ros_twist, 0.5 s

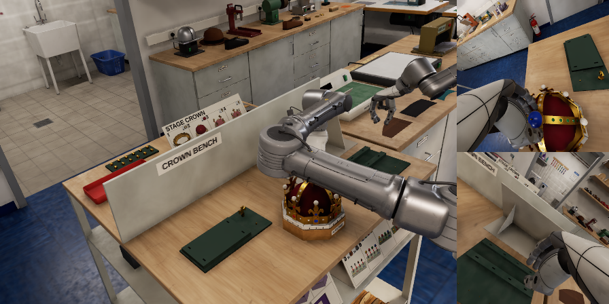R 571 -355 1100, -1 0 -100, 100 0 -1, 20, tips 16 33 134, 26 69 136, 7 69 135, -11 44 71. L 588 38 1071, 15 -29 -95, 50 -80 33, 38, tips 14 -24 134, 26 -78 135, 6 -77 135, -11 -46 62. Base. Camera -81 898 1797, 68 -53 -50, -66 -74 -11

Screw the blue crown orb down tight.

right_twist: {linear: {x: 0.000, y: 0.000, z: 0.000}, angular: {x: 0.00, y: 0.00, z: 0.00}}
right_gripper: {position: 0.020}
right_thumb: {thumb_x: 0.000, thumb_y: 0.000, thumb_z: 0.000}
right_index: {index_x: 0.000, index_y: 0.000, index_z: 0.000}
right_middle: {middle_x: 0.000, middle_y: 0.000, middle_z: 0.000}
right_ring: {ring_x: 0.000, ring_y: 0.000, ring_z: 0.000}
left_twist: {linear: {x: 0.000, y: 0.000, z: 0.000}, angular: {x: 0.00, y: 0.00, z: 0.12}}
left_gripper: {position: 0.044}
left_thumb: {thumb_x: 0.000, thumb_y: 0.000, thumb_z: 0.000}
left_index: {index_x: 0.000, index_y: 0.000, index_z: 0.000}
left_middle: {middle_x: 0.002, middle_y: -0.001, middle_z: 0.002}
left_ring: {ring_x: 0.000, ring_y: 0.003, ring_z: 0.012}
cmd_vel: {linear: {x: 0.000, y: 0.000}, angular: {z: 0.000}}
